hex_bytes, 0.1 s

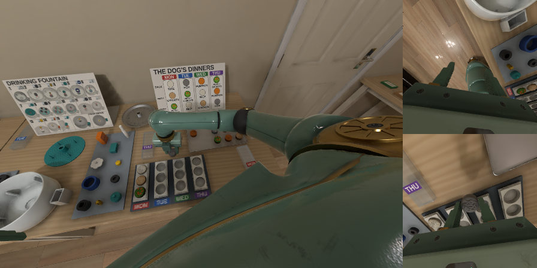R -138 557 312, 0 100 -1, 100 0 1, 39. L -535 477 -40, 0 100 0, 55 0 83, 69. Base. Camera 637, 0 80 60, 100 0 0

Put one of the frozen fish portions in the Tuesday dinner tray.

75C7438177F780377CAF08008008008008008005FD800800800
